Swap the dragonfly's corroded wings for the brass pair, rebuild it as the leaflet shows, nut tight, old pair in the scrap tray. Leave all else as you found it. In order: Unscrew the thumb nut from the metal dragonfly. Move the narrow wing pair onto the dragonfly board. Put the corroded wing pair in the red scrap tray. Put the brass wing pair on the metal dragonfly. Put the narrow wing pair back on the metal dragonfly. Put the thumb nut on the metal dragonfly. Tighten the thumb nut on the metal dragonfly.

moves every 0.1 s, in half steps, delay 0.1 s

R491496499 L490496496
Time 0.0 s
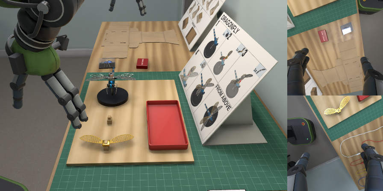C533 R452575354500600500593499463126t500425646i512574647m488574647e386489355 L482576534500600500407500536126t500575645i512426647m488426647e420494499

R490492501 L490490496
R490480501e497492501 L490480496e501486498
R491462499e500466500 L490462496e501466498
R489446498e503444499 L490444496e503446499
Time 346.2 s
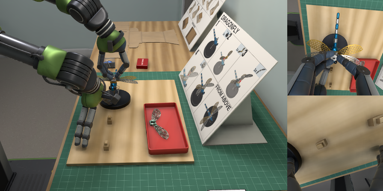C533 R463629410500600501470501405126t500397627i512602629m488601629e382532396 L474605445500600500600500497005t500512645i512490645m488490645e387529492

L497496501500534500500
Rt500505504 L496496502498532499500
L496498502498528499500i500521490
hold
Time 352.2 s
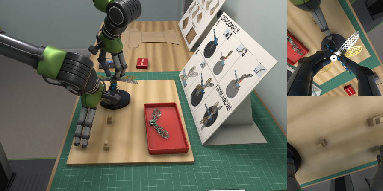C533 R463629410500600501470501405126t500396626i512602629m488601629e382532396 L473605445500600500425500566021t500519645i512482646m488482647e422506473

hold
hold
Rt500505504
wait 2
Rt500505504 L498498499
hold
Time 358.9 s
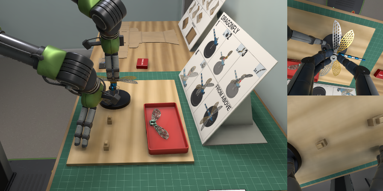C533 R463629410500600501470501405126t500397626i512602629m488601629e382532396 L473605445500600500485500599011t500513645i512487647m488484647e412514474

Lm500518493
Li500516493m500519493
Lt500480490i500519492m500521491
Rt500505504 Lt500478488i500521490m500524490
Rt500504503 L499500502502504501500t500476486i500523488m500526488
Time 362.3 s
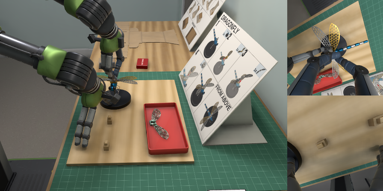C533 R463629410500600501470501405126t500398627i512602629m488601629e382532396 L474605446501600499550500587000t500508644i512504640m488484648e400522481

Rt500505504 Lt500494498i500496502m500519492
Lt500495498i500495502m500518492
Rt500504504
Lt500497499i500498501m500509497
Lt500499500i500500501m500499500
L497500501t500501500i500498500m500498500
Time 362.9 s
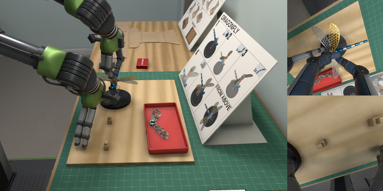C533 R463629410500600501470501405126t500396626i512602629m488601629e382532396 L475605446501600500549500587000t500509644i512503640m488484648e400522481

Lt500502499i500497500m500497500
Rt500507505 Lt500504500i500495501m500496500
Rt500507506 Lt500509500i500485503m500493499
Rt500507506 Lt500515501i500475506m500490499
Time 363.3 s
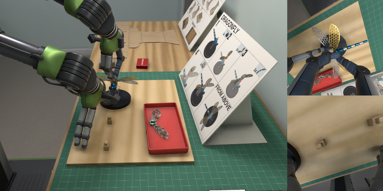C533 R463629409500600501470501405126t500396626i512602629m488601629e382532396 L474605446500600500549500587003t500511644i512502640m488481648e400522481

Rt500507505 Lt500511501i500469506m500495499
Li500468507m500499500
Li500475505m500502500
Li500497501
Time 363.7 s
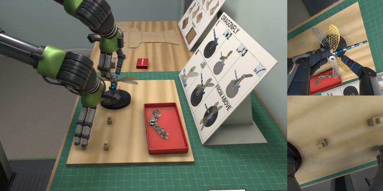C533 R463629410500600501470501405126t500398627i512602629m488601629e382531396 L474605446500600500550500587033t500524645i512475646m488474647e400522481

Li500507500
Rt500504503 L499496502i500510499
L499494502
Rt500503503
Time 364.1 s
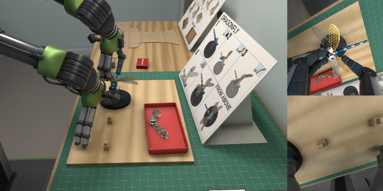C533 R463629410501600501470502405126t500399628i512602629m488601629e382532396 L474605446500600500549500587033t500524645i512473647m488476647e400522481

L500496500
Rt500504503
hold
hold
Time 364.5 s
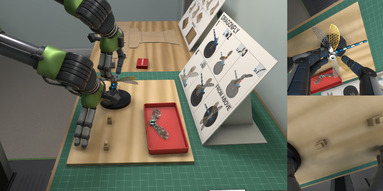C533 R463629409500600501470501405126t500396626i512602629m488601629e382532396 L474604446500600500549500587032t500524645i512476646m488476647e400522481

Rt500505504
Lt500497500i500504500m500505500
L498502499t500496500i500505500
L498504499t500499500i500501500m500501500
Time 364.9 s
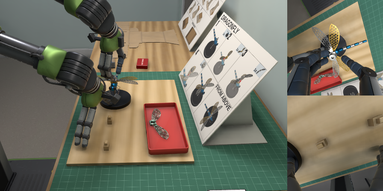C533 R463629410500600501470501405126t500397627i512602629m488601629e382532396 L474604446500600500549500587031t500524645i512476646m488477647e400522481

L498506496t500494498i500505499m500506498
Lt500499500i500502500m500501500
L498504499t500494499i500505499m500506499
Rt500504503 Lt500489496i500509497m500509497
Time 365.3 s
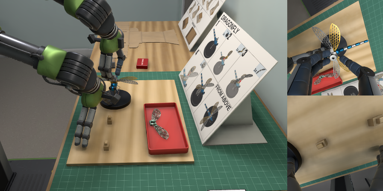C533 R463629410500600501470501405126t500397627i512602629m488601629e382532396 L474605445501600500550500587021t500519644i512481646m488482646e401522480

Lt500501501i500499500m500499500
Lt500505502i500497501m500496501
Lt500508503i500495502m500495502
Lt500504501m500497501
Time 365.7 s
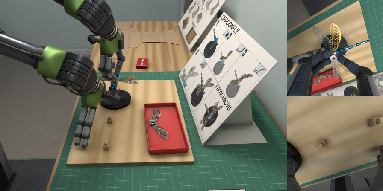C533 R463629410500600501470501405126t500397627i512602629m488601629e382532396 L474605445501600500549500587017t500517644i512483646m488483646e401522480

Rt500503503 Lt500496500i500504500m500504500
Li500505500m500506500
Lt500495500i500505500
Lt500495500i500505500m500505500
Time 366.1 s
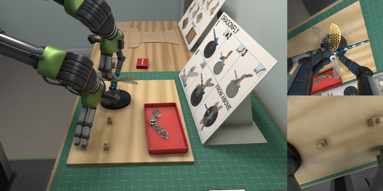C533 R463629409500600501470501405126t500396626i512602629m488601629e382532396 L474605445501600500549500587017t500517645i512484646m488483647e401522480

Rt500506505 Lt500496500i500505500m500501500
Li500501500m500502499
Rt500507506 Lt500491495i500508496m500509496
L499500502t500481489i500516492m500518492
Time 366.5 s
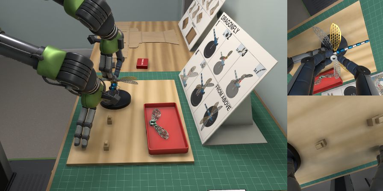C533 R463629409500600501470501405126t500396626i512602629m488601629e382531396 L474605445501600500550500587011t500514646i512486647m488485647e401522480

Lt500475485i500522489m500523489
hold
Rt500506505 Lm500523489
hold
Lt500477487
Rt500506505
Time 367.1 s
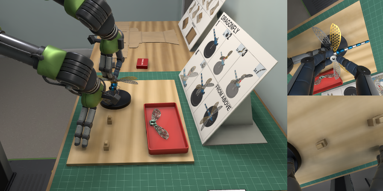C533 R463629410500600501470501405126t500397626i512602629m488601629e382532396 L474605445500600499549501587007t500511644i512488646m488487646e401522480

hold
hold
Rt500507505
hold
Rt500506505 L500496500
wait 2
L500496500502508501500
L500498500500516500500
L500498500501524498500
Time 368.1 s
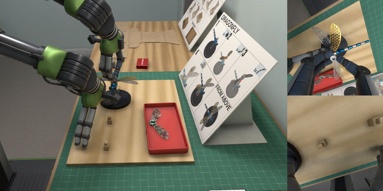C533 R463629410500600501470501405126t500397627i512602629m488601629e382532396 L474605445500600499550501587007t500511644i512488646m488487646e401522480

L500498500501528498500
L500498500501532498500
L500498500501534498500
L499498502501534498500
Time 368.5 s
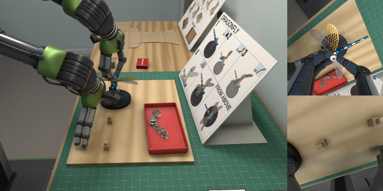C533 R463629410500600501470501405126t500397627i512602629m488601629e382532396 L475605445500600499562501578007t500511644i512487646m488488646e399523482

L499498502501534498500t500477488i500522489
L499498502501534498500
L499498502500532500500
L499498502502530501500
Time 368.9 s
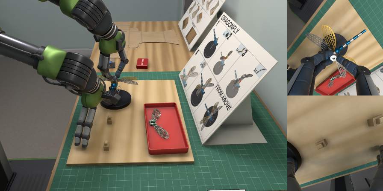C533 R463629410500600501470501405126t500397627i512602629m488601629e382532396 L475605445500600499576500565007t500511644i512487646m488488646e396525484

L499498502502526501500
L498498503503520499500
hold
Rt500506505 L496496502501504498500
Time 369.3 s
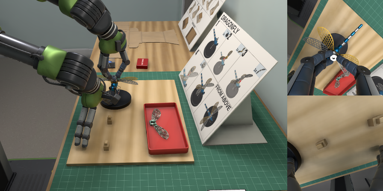C533 R463629410500600501470501405126t500397627i512602629m488601629e382532396 L475605444500600500585501552006t500511644i512487646m488489646e394526486

hold
hold
Li500524488m500519490
Lt500488495i500513495m500510496
Lt500499500i500501500m500500501
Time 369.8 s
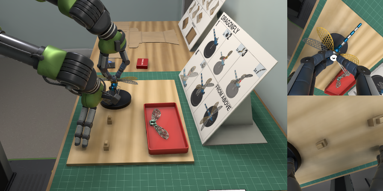C533 R463629410500600501470501405126t500397626i512602629m488601629e382532396 L475605444500600500586500551006t500511644i512487646m488489646e394526486

Lt500501500i500499500m500498500
Lt500502500i500498500m500497500
Lt500503499i500497499m500496499
Lt500508500i500492500m500490500
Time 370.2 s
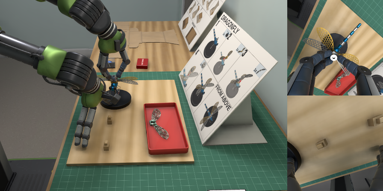C533 R463629410500600501470501405126t500397626i512602629m488601629e382531396 L475605445500600500586500551012t500514644i512484647m488487646e394526486

Lt500515501i500488500m500483500
L499500502t500512501m500486500
Lm500493500
Li500498500
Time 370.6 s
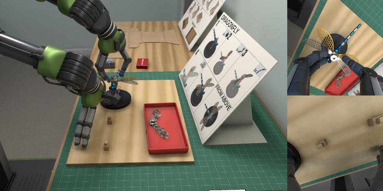C533 R463629410500600501470501405126t500397626i512602629m488601629e382531396 L475605445500600500586500551037t500527645i512473647m488472646e393526486

hold
L500496500
L500490500
L499482502
L498472503
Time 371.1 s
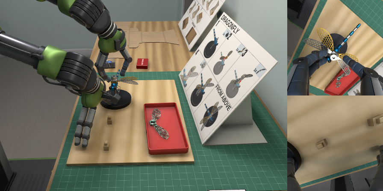C533 R463629410500600501470501405126t500397626i512602629m488601629e382531396 L475604445500600500586500551039t500528645i512472647m488472646e393526486

L498464503
L499464502
L499476502
hold
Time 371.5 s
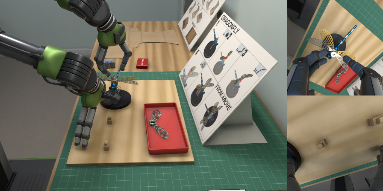C533 R463629410500600501470501405126t500397626i512602629m488601629e382531396 L475599445500600500586500551039t500528645i512472647m488472646e392527487

hold
hold
R496502500t500507506 L499492502t500505500i500496500m500496500
R496496500 L498486503t500514500i500487500m500487500
R495488497 L500480507t500521500i500479500m500479500
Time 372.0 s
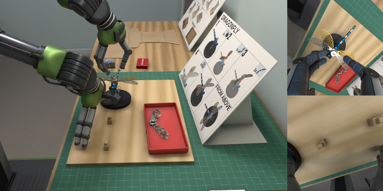C533 R463629410500600501470501405126t500397627i512602629m488601629e382532396 L475598445500600500586500551043t500531645i512470647m488470646e392527488

R495482497 L501474510t500525500i500474500m500474500
R494476491 L502472513t500527500i500474500m500475500
R491472488t500503502 L502468515t500526500i500473499m500477500
R491468480t500498498 L502468520t500517500i500481499
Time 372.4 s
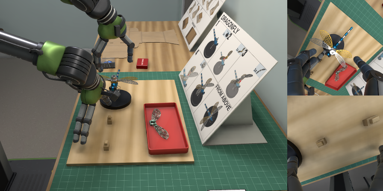C533 R462626409499600498470498405126t500403632i512602629m488601629e380532396 L475594447500600500586500551103t500561646i512441647m488441647e391527489

R490466475t500495495 L501468524t500510500m500488500
R488462469t500494495 L502468527m500494500
R487460468 L503470530
R486456465 L504470535
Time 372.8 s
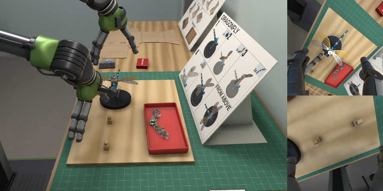C533 R461620404499600498470498405126t500399628i512602629m488601629e377532396 L476588450500600500586500551126t500575646i512426646m488426647e390528491

R487450464 L505472538
R485446463 L504472543
R486444465 L505472545
R488444467 L504474550
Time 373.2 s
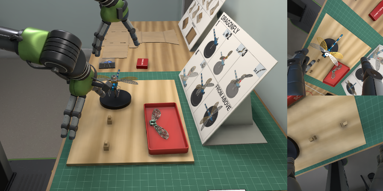C533 R459612398499600498469498405126t500397627i512602629m488601629e372532396 L477584457500600500586500551126t500575646i512426646m488426647e388529493

R490444470 L505474553
R491444473 L506476555
R492442479 L507478556
R491442480 L506482558
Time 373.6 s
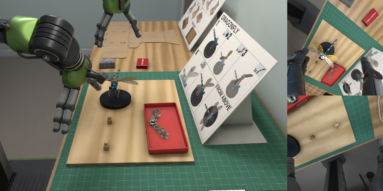C533 R457603393499600498470498405126t500397627i512602629m488601629e370532397 L478580466500600500586500551126t500575646i512426646m488426647e387529496

R490442482 L504484559
R492444483 L504486559
R492448486 L506488555
R493452489 L506490551
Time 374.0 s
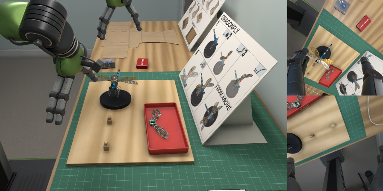C533 R456593390499600498470497405126t500397627i512602629m488601629e368532397 L479577475500600500586500551126t500575646i512426646m488426647e385530499

R495456490 L505492548
R495460492 L504494543
R497466493 L503496537
R498478496
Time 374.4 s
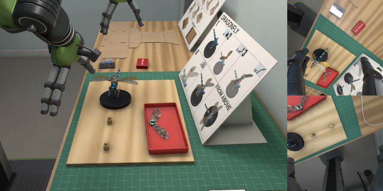C533 R456586388499600498470497405126t500397627i512602629m488601629e368532397 L481576483500600500586500551126t500575646i512426646m488426647e384530501

hold
L498498503
hold
hold
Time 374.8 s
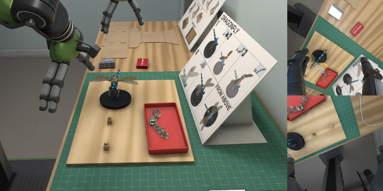C533 R456584388499600497470497405126t500397627i512602629m488601629e368532397 L481576485500600500586500551126t500575646i512426646m488426647e384531501

hold
hold
hold
hold
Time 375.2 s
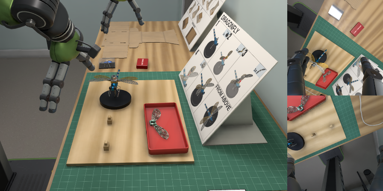C533 R456584388499600497470497405126t500397627i512602629m488601629e368532397 L481576485500600500586500551126t500575646i512426646m488426647e384531501

hold
hold
hold
hold
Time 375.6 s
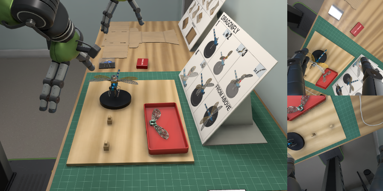C533 R456584388499600497470497405126t500397627i512602629m488601629e368532397 L481576485500600500586500551126t500575646i512426646m488426647e384531501

done
